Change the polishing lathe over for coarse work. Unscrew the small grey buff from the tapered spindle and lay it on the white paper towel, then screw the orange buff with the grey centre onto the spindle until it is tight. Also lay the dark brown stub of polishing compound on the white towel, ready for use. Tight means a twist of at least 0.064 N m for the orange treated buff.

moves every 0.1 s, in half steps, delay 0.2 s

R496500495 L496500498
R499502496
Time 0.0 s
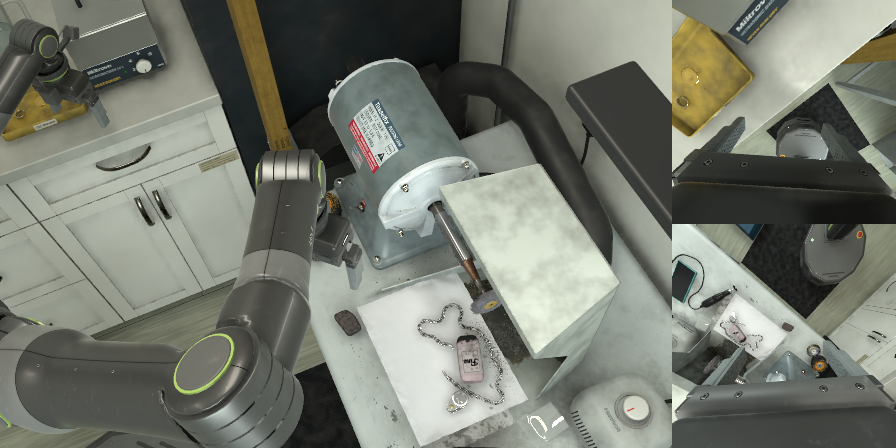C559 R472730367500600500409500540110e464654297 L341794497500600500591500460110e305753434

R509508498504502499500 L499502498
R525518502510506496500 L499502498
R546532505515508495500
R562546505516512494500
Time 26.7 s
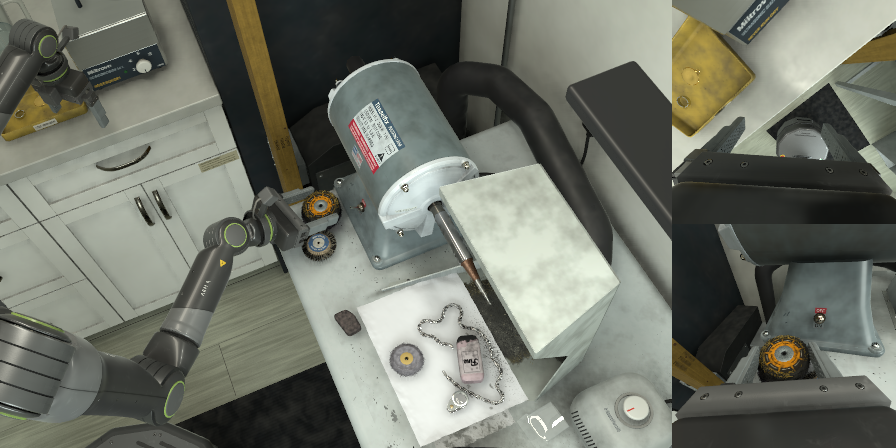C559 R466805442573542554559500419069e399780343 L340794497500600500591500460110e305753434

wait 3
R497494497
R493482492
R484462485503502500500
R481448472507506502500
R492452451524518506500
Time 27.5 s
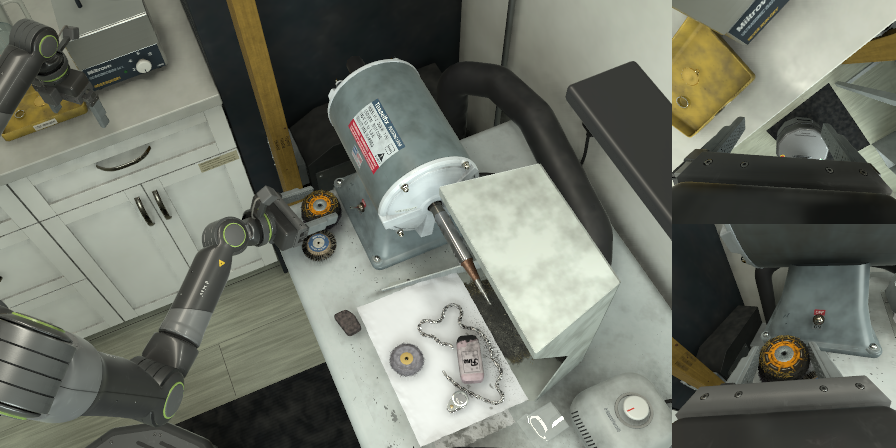C559 R465803441573543553559500419069e399781343 L340794497500600500591500460110e305753434

R508466433539528509500
R524476421552534508500
R537482415559534507500
R543484412561530506500
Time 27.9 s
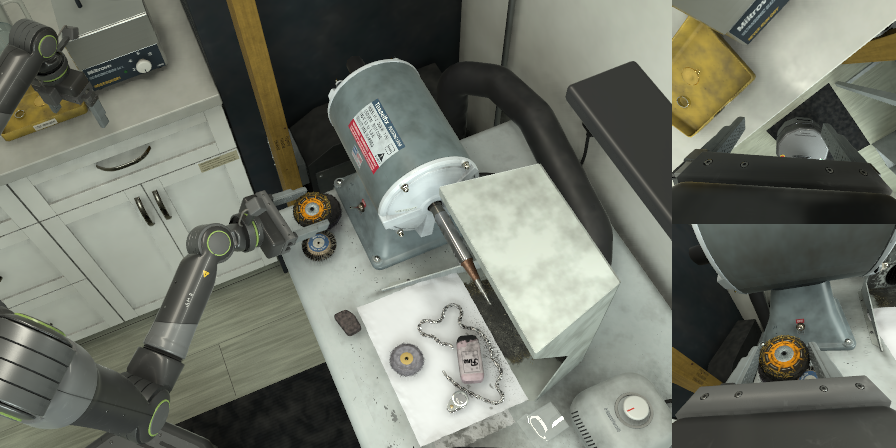C559 R464794431578537551548517414069e393782335 L340794497500600500591500460110e305753434

R549484413558526503500
R553482415554520498500
R556480418551514495500
R560480419549508492500
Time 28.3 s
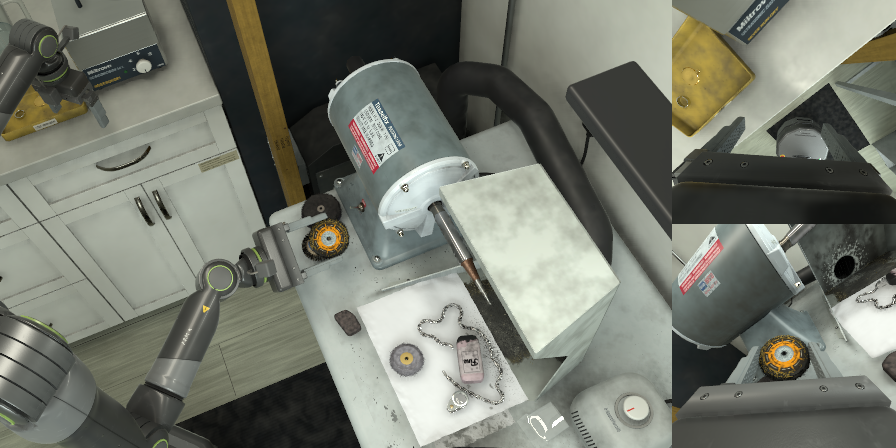C559 R473789412587519545527556422069e395783320 L340794497500600500591500460110e305753434

R564478421545502490500
R567478424542496490500
R570476429537492491500
R570476431533486492500
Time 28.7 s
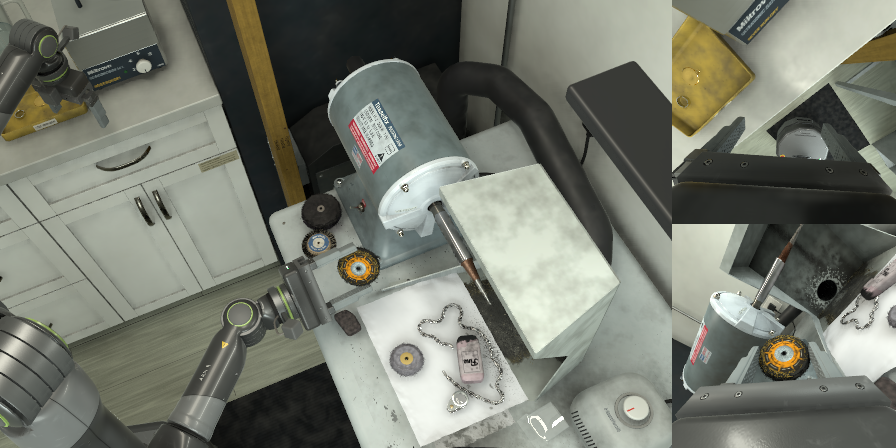C559 R487784394590499543527579445069e406781304 L340794497500600500591500460110e305753434

R569474436532482494500
R567474437529480496500
R567472437525476502500
R565472438524474506500
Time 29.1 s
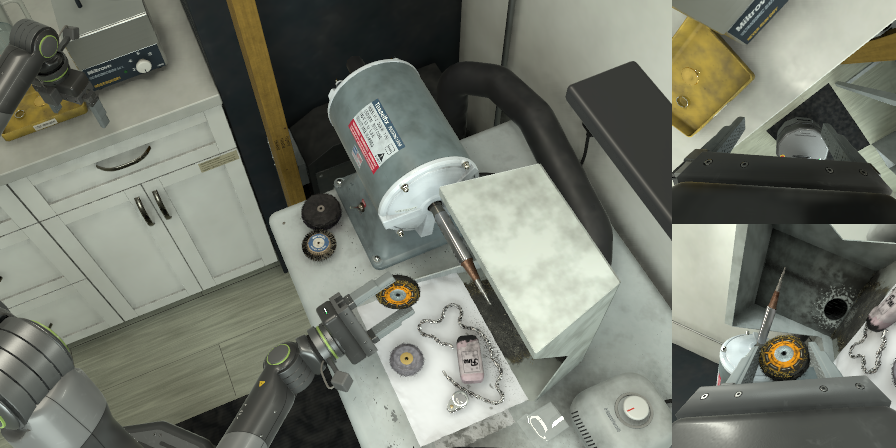C559 R503779379585481550537588471069e423771289 L341794497500600500591500460110e305753434

R562472441523474512500
R559470443520472517500
R556470449516472518500
R553474467510480518500
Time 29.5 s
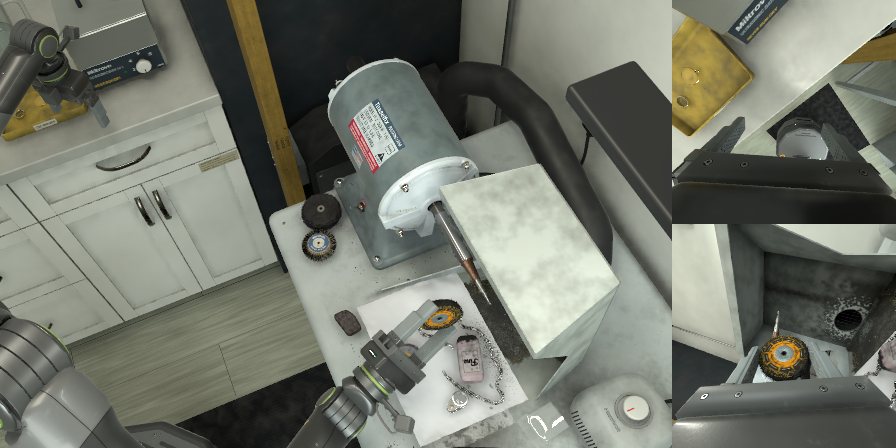C559 R518772366575474561536593495069e437756278 L341793497500600500591500460110e305753434

R550478491506488516500
R545484512502494511500
R538488523501500507500
R523492520
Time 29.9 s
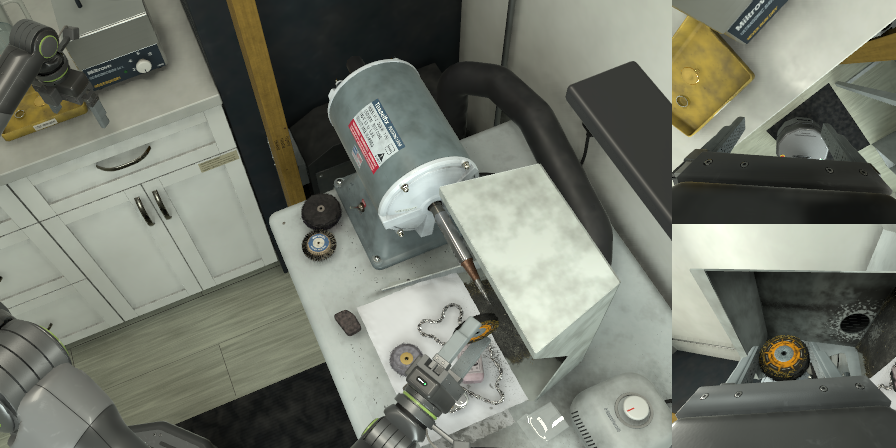C559 R531766358567478571523597508069e448744274 L341793497500600500591500460110e305753434

R508496512498500501500
R500498503
R497498500500500500500
hold
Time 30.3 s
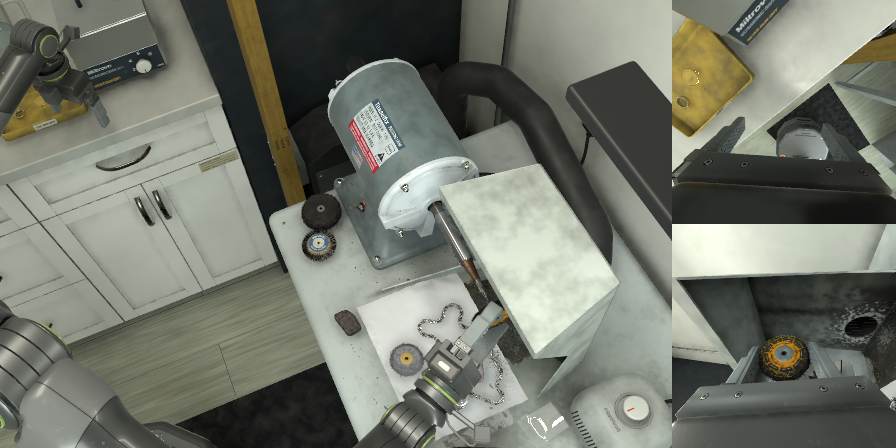C559 R537765363567481571520598507069e451743279 L341794497500600500591500460110e305753434

hold
hold
hold
hold
hold
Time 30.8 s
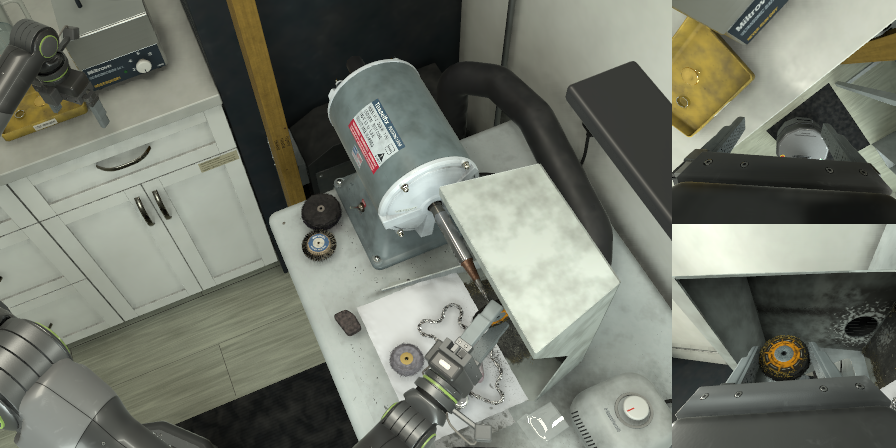C559 R537765363567481571520598507069e451743279 L341793497500600500591500460110e305753434

hold
R496498498
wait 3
R495500504
R495498507
R495498507
R495500507
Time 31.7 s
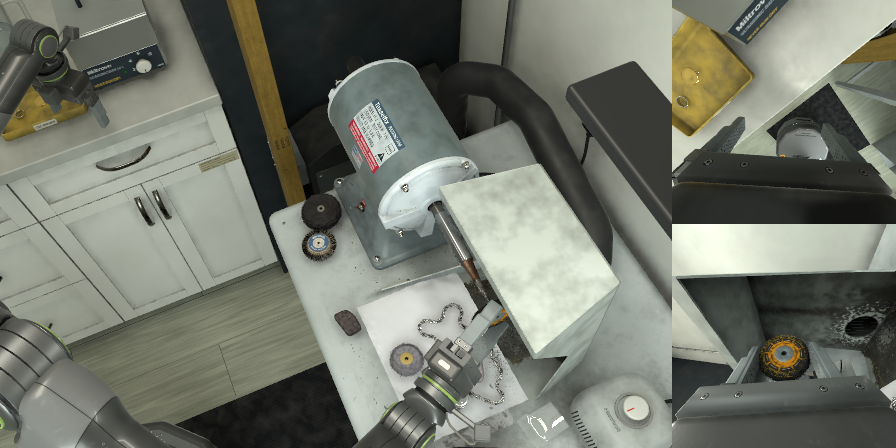C559 R537764363567481571520598507069e451743279 L341794497500600500591500460110e305753434

R494500505
R494500502
R496500501
R497500503
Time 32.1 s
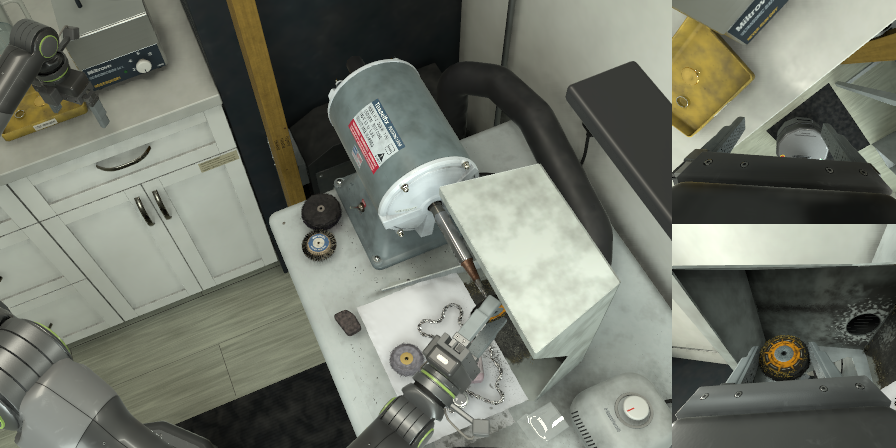C559 R536764365567481571520598507069e451744279 L341794497500600500591500460110e305753434

hold
R496500501
hold
hold
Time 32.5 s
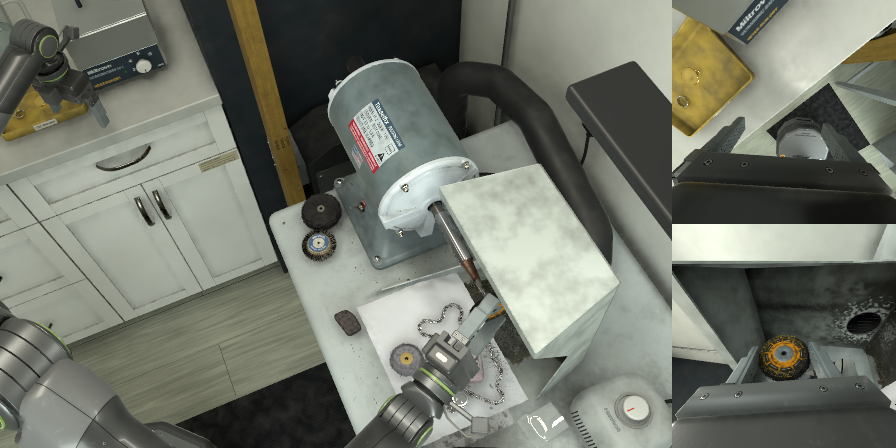C559 R536764366567481571520598507069e451744280 L341794497500600500591500460110e305753434

hold
R497500500
R497500503
R494498505
R492498507500500503500
R494500505497500508500
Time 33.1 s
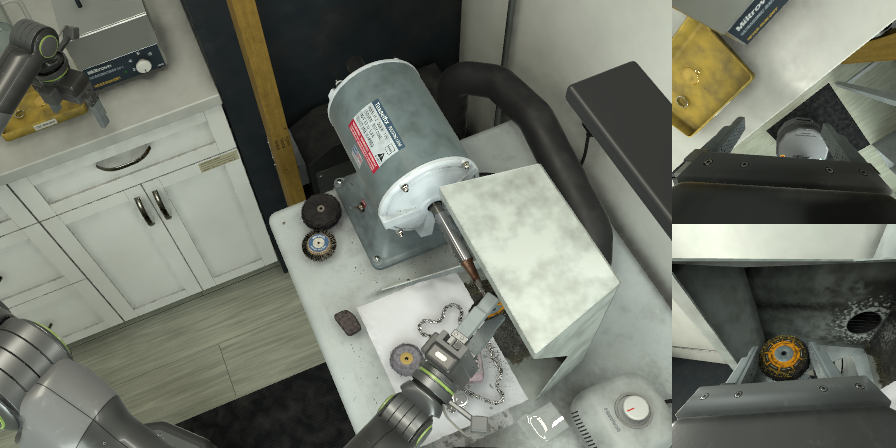C559 R536764366567481571520598507069e451745280 L341793497500600500591500460110e305753434

R497500503495500515500
R497502503493500522500
R496502501491500526500
R496502501491498526500
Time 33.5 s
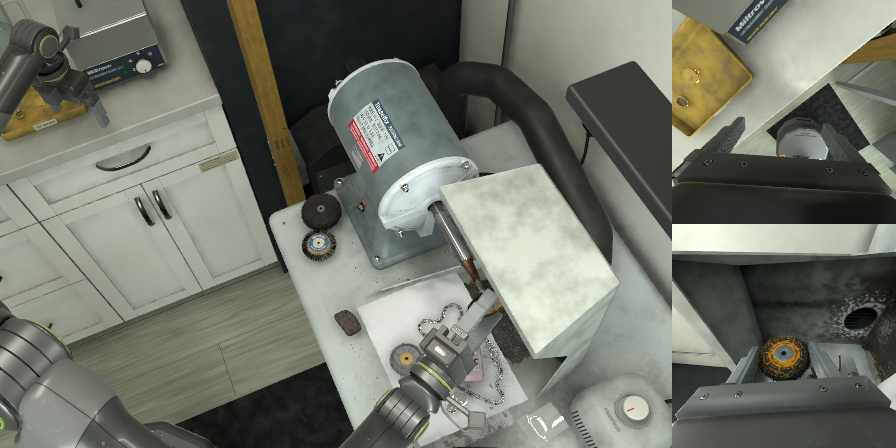C559 R535764367569487572513599505069e452742278 L341793497500600500591500460110e305753434

R496502501493498519500
R496500501496498511500
hold
hold
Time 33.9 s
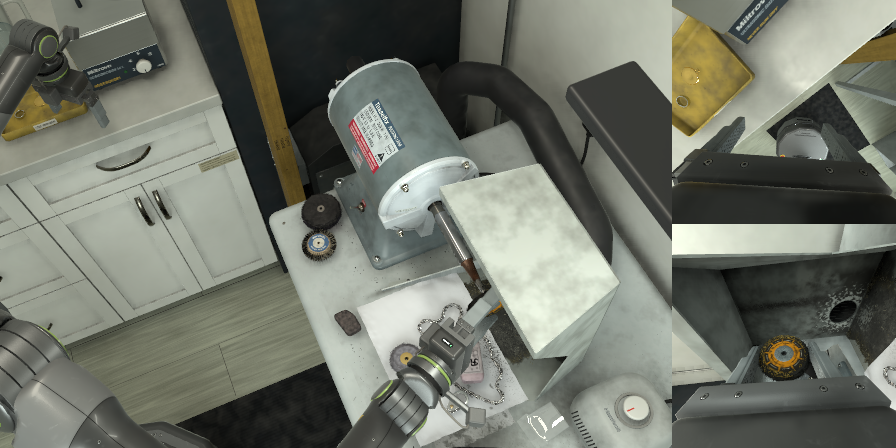C559 R535765367569505572495600498069e455734275 L340793497500600500591500460110e305753434

hold
hold
R496500501502500499514
R496500501502500499510
hold
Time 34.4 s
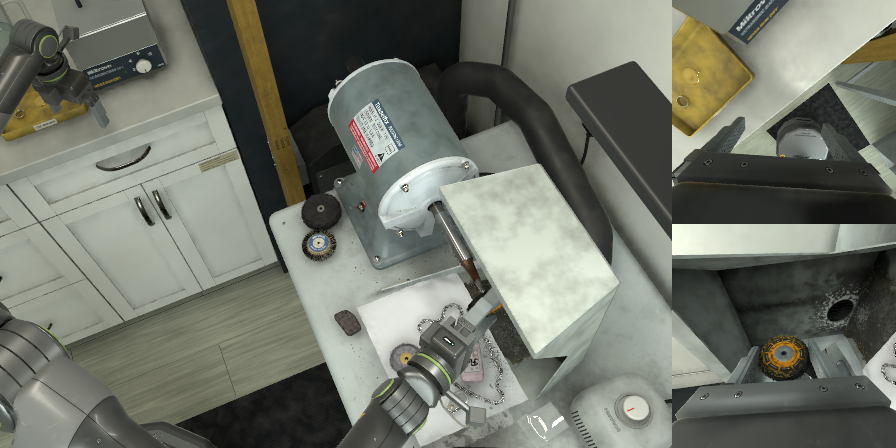C559 R535765367569507572493600497069e456732275 L340793497500600500591500460110e305753434

hold
hold
hold
hold
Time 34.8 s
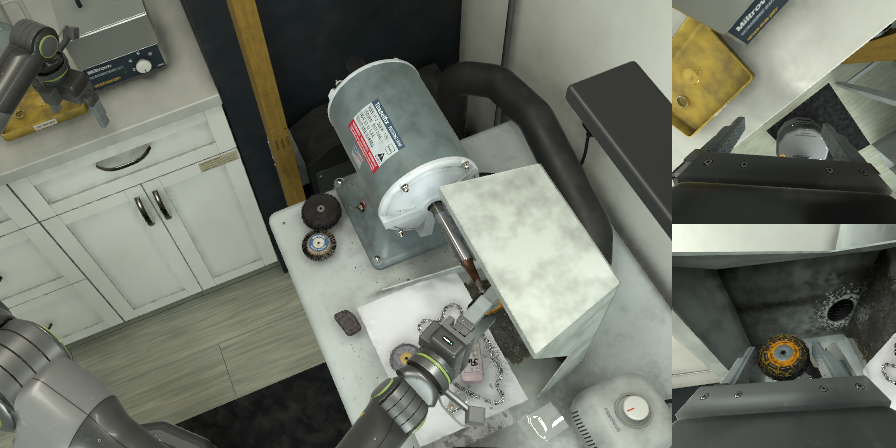C559 R535765368569506572494600497079e455733275 L340794497500600500591500460110e305753434

hold
hold
hold
R494500502502500493500
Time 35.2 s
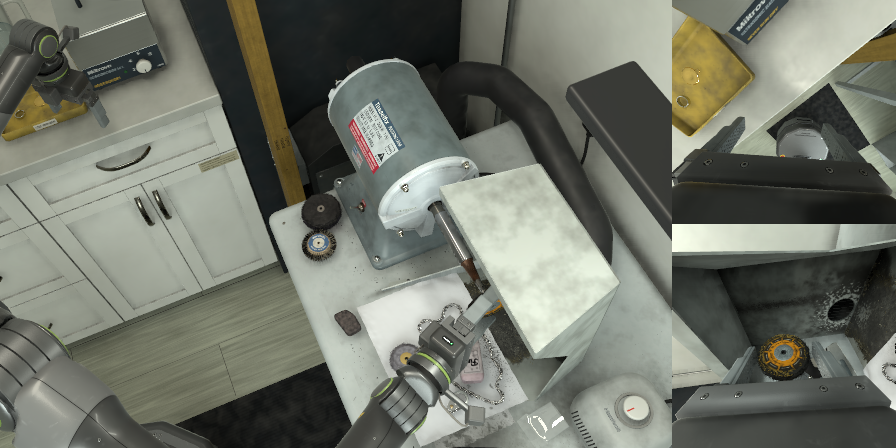C559 R535765368569506572494600498079e455733275 L340793497500600500591500460110e305753434

R488498510507500481500
R485498513512500474500
R488500508512500471500
R493504504509500477500
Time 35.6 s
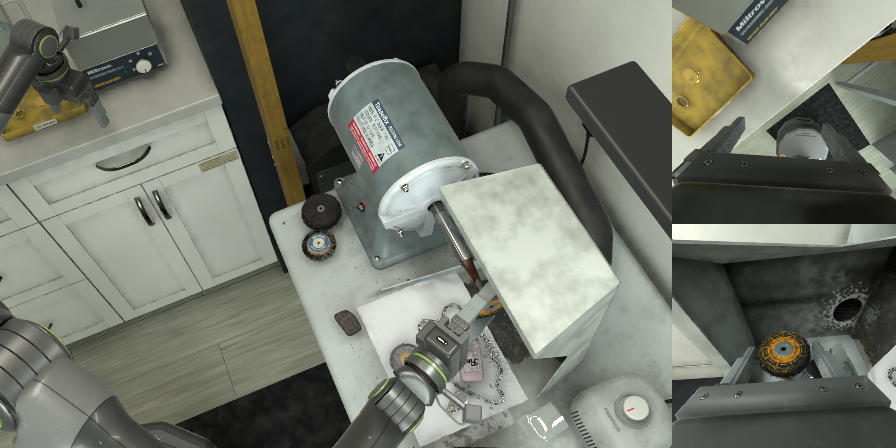C559 R534764369569497572503600501079e454737276 L341794497500600500591500460110e305753434

R496510501
R519506507
R558492521
R562486523
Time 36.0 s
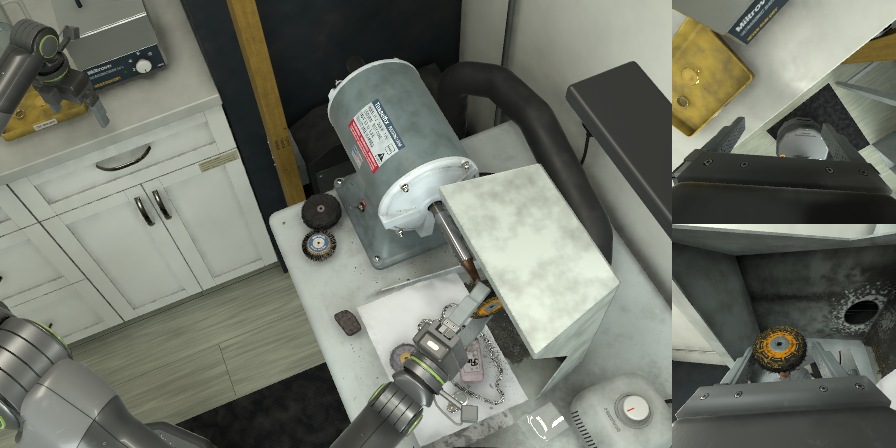C559 R534765370568484572516598506079e450746280 L341793497500600500591500460110e305753434

R530480511
R481484490
R431496472
R428512472
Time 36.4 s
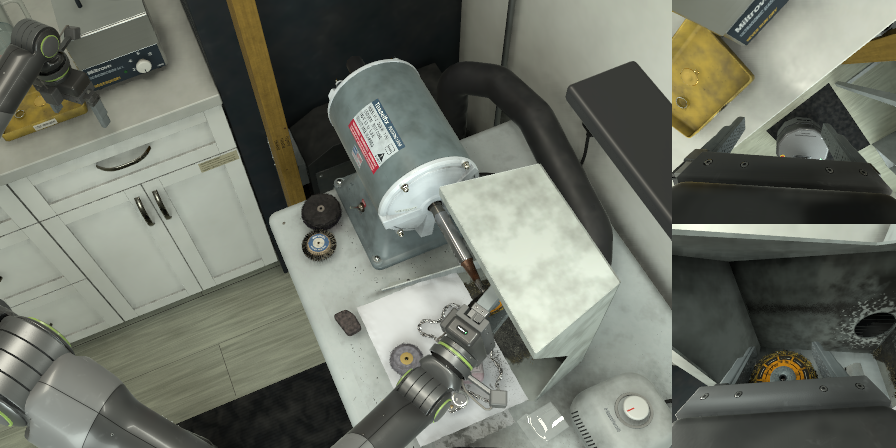C559 R543762374568485572516599506079e455746288 L341794497500600500591500460110e305753434

R464522486
R517518507
R563502527
R563486527
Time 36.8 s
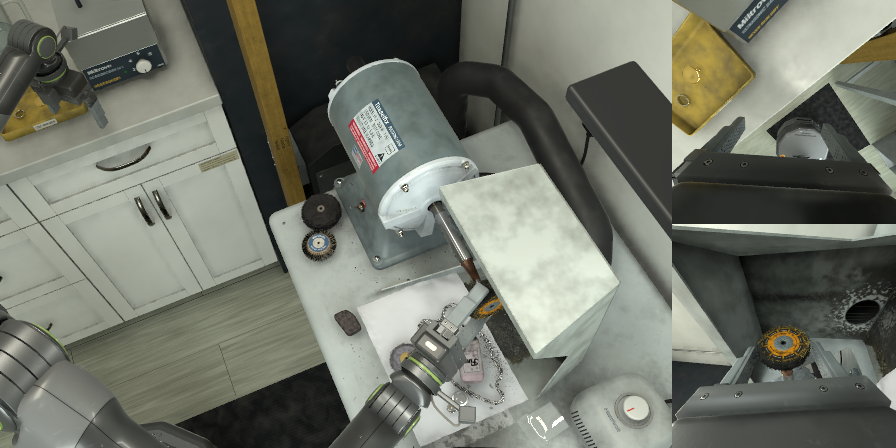C559 R533765370568484571516599506079e450745280 L340793497500600500592500460110e305753434

R529480512
R479482491
R433496471
R430514471
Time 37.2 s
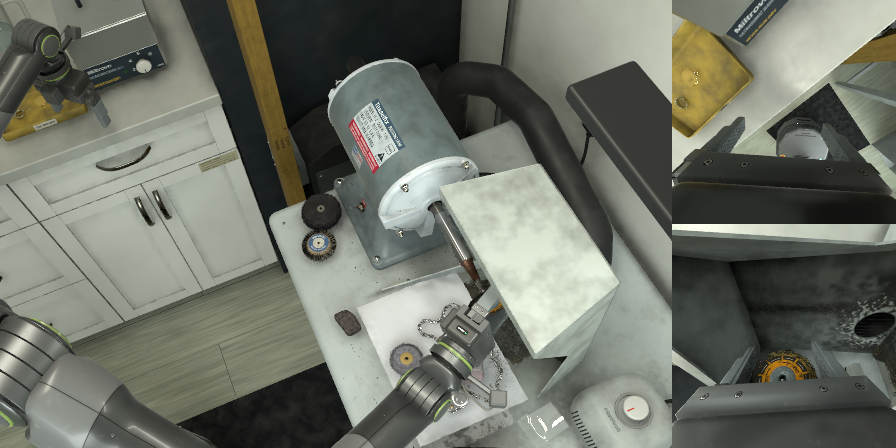C559 R543762374568485572516599506079e455746288 L341794497500600500591500460110e305753434

R466522485
R517518507
R563502527
R563486527
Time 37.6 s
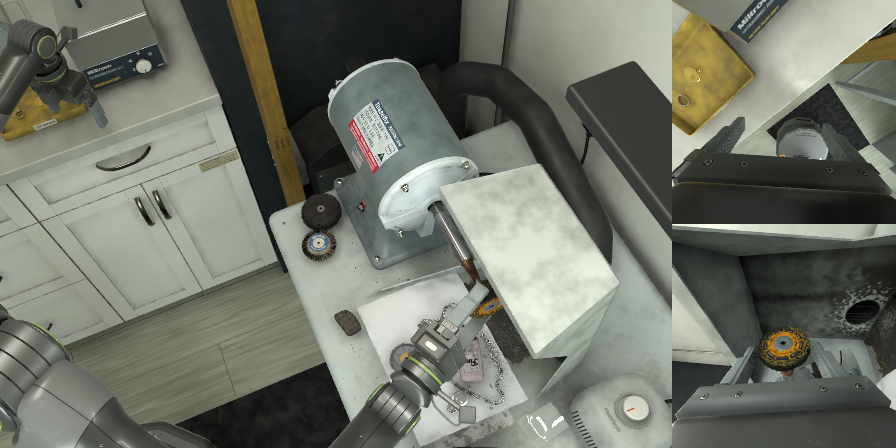C559 R533765370568484571516599506079e451745280 L340793497500600500591500460110e305753434

R529480512
R479482491
R433496471
R430514471
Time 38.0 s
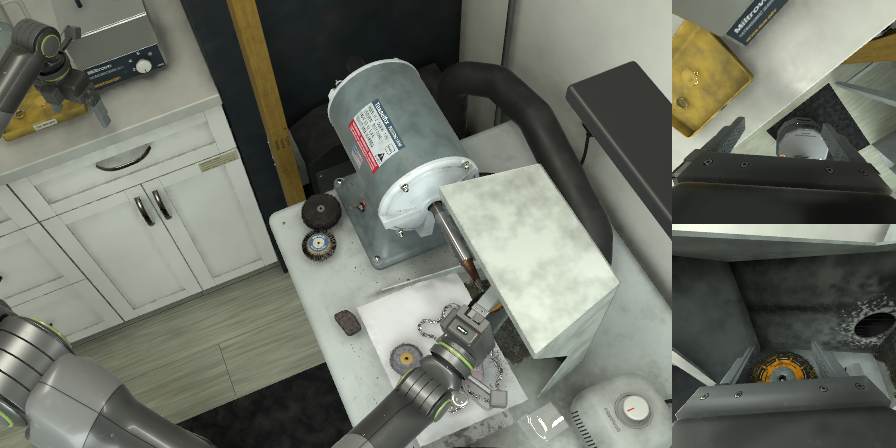C559 R543762374568485572516599506079e455746288 L341794498500600500591500460110e305753434

R466522485
R517518507
R563502527
R563486527
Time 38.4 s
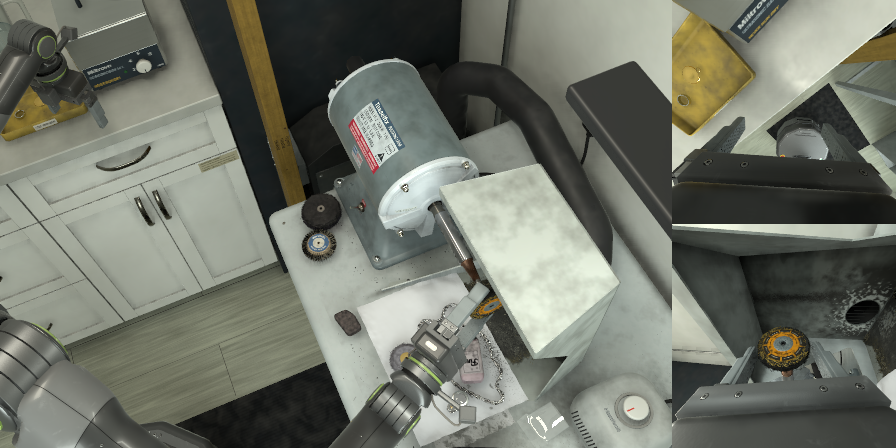C559 R533765370568484571516599506079e451745280 L340793497500600500591500460110e305753434

R527480513
R479482491
R433496471
R429514469
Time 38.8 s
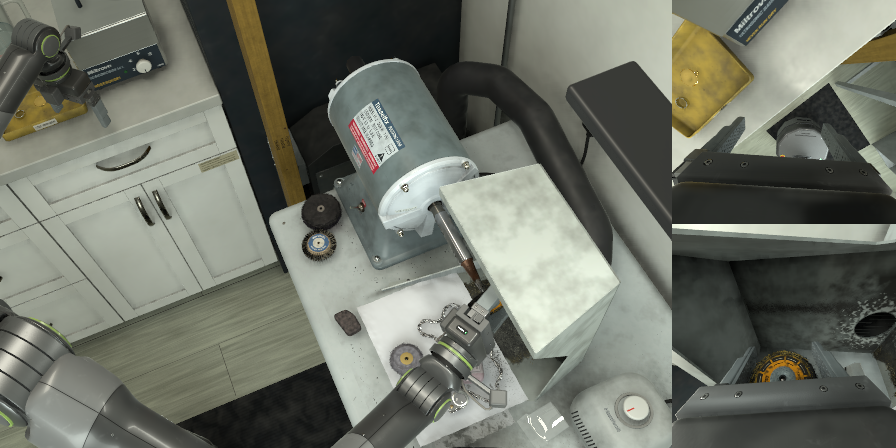C559 R543762374568484572516599506079e455746288 L341794498500600500591500460110e305753434

R466522485
R517518507
R563502527
R563486527
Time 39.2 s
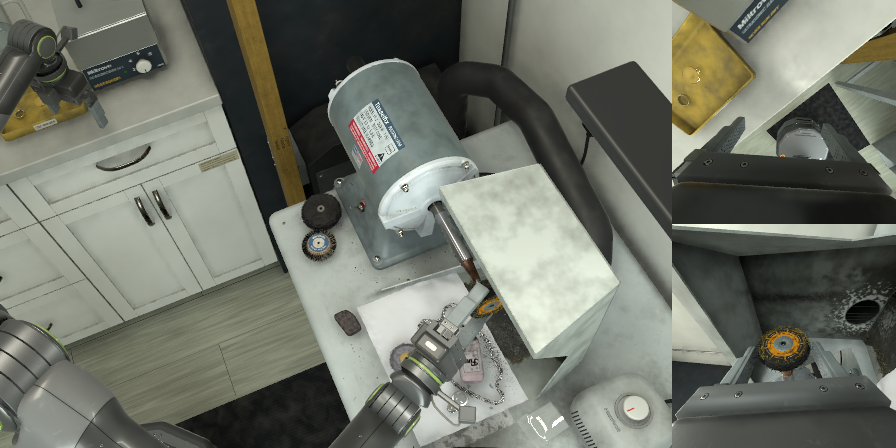C559 R533765370568484571516599506079e450745280 L340793497500600500591500460110e305753434

R529480512
R479482491
R433496471
R430514471
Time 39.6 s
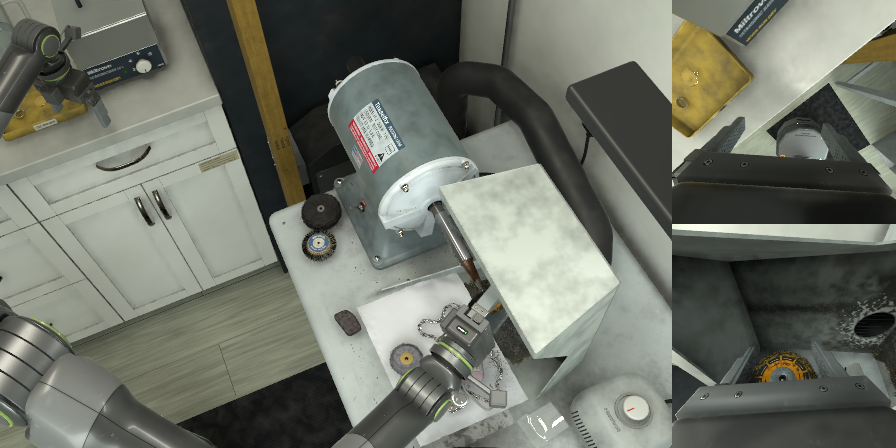C559 R543762374568485572516599506079e455746288 L341794498500600500591500460110e305753434

R466522485
R517518507
R563502527
R563486527
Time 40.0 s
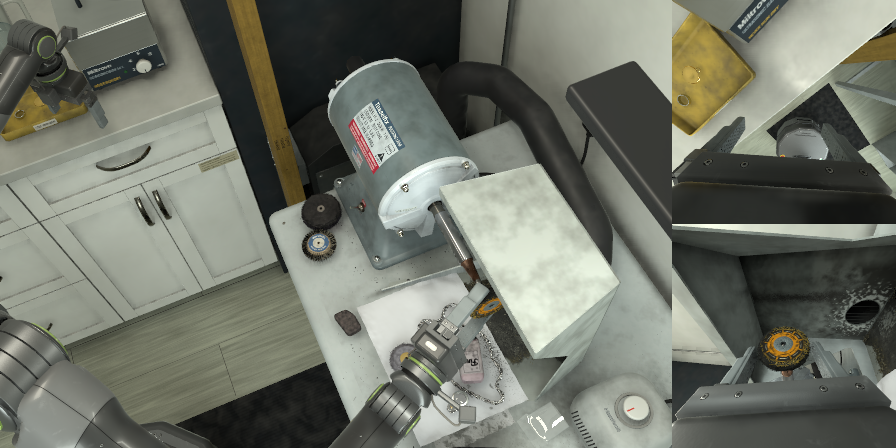C559 R533765370568484571516599506079e451745280 L340793497500600500591500460110e305753434

R529480512
R479482491
R433496471
R429514469
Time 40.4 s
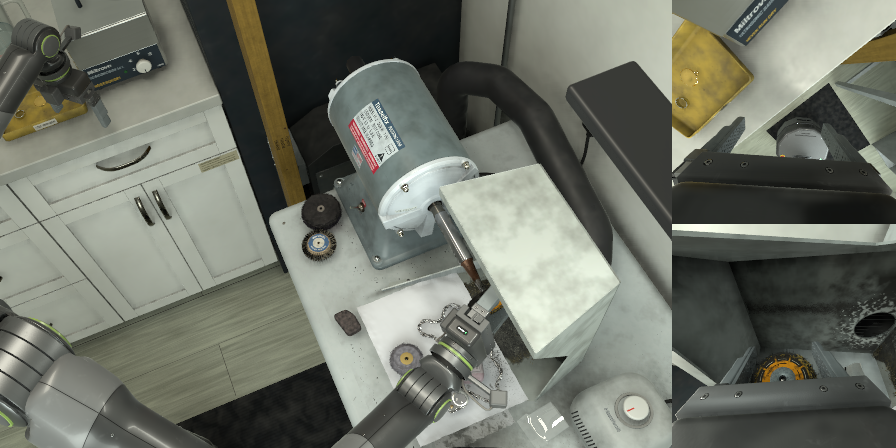C559 R543762374568485572516599506079e455746288 L341794497500600500591500460110e305753434

R466522485
R517518507
R563502527
R563486527
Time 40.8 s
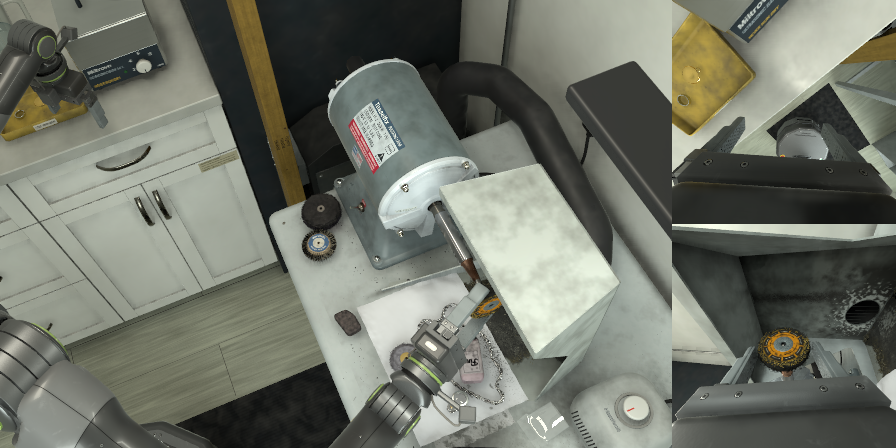C559 R533765370568484571516599506079e450745280 L340793497500600500591500460110e305753434

R529480512
R479482491
R431496472
R408512461
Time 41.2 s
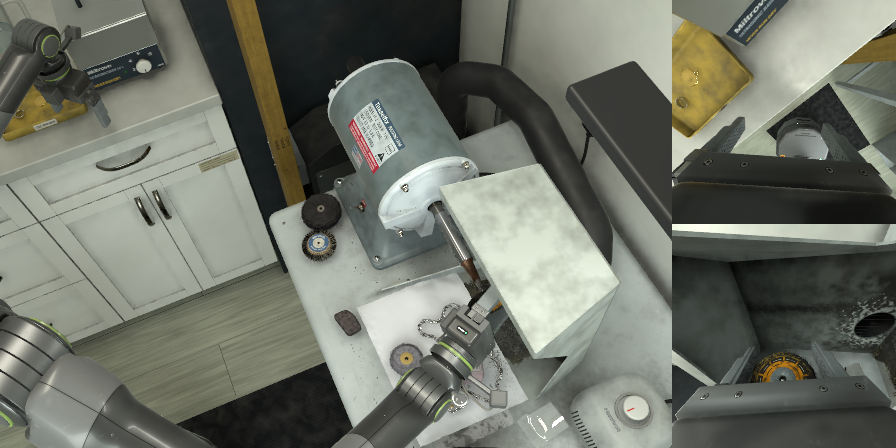C559 R543762374568485572516599506079e455746288 L341794498500600500591500460110e305753434

R406516462
R427516471
R459516483
R483512496
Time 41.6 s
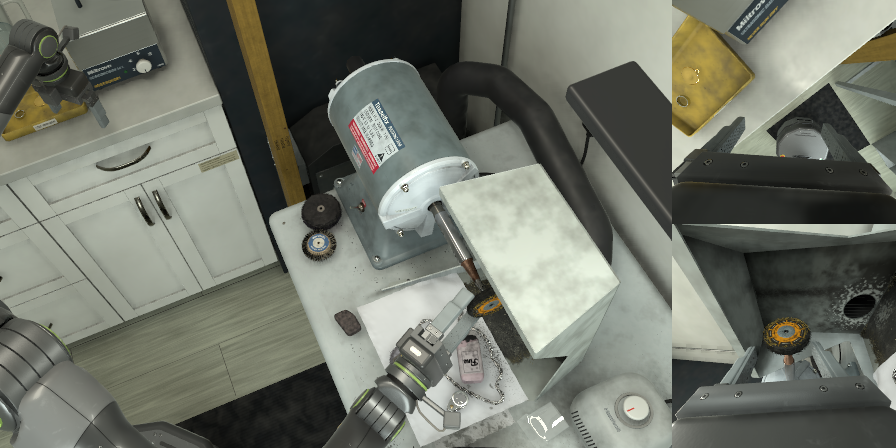C559 R525765367568485571516599506079e448743275 L340793497500600500591500460110e305753434

R494508500
hold
hold
hold
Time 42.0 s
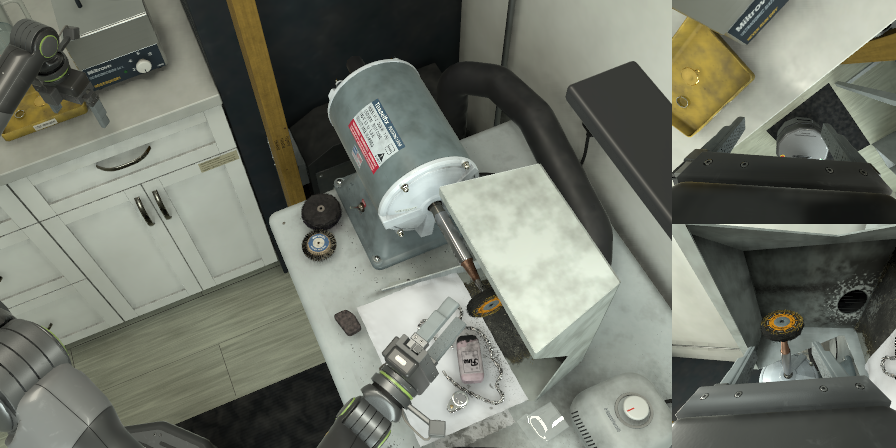C559 R521767366568485571516599506079e445744272 L341794497500600500591500460110e305753434

hold
hold
hold
hold
R500502500
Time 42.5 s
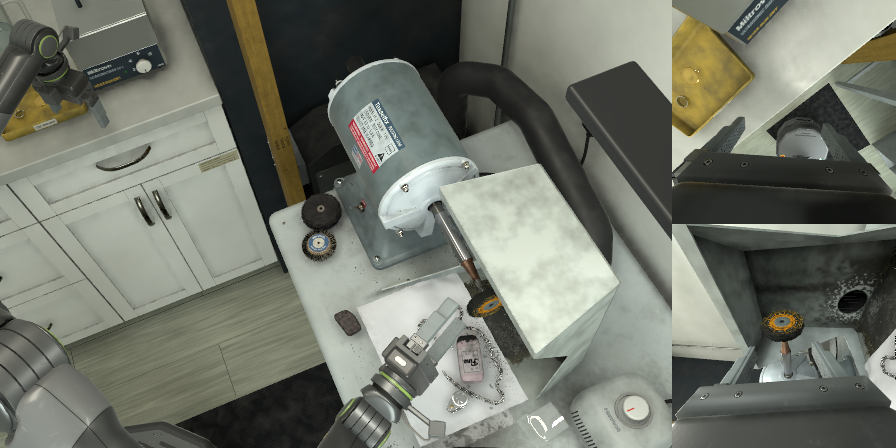C559 R521767365568485572516599506079e445744272 L340794497500600500591500460110e305753434

hold
hold
hold
R523494509
R550490521
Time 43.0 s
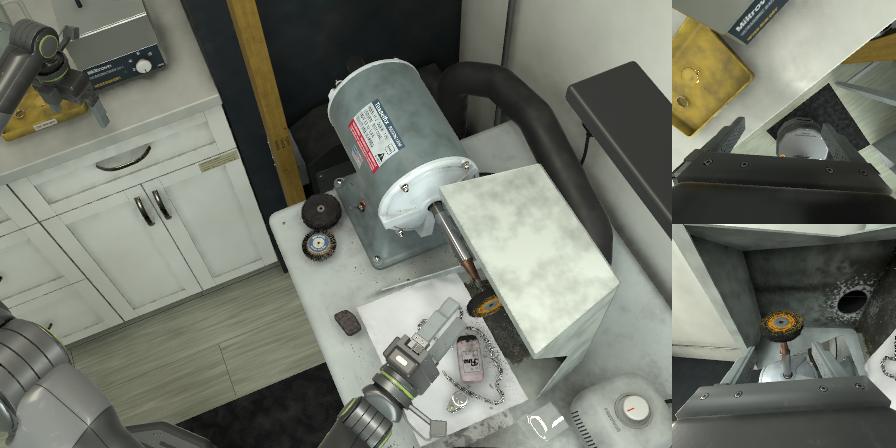C559 R522767366568485572516599506079e445745272 L341793497500600500591500460110e305753434

R551490522
R538494517
R521500509
R513506502
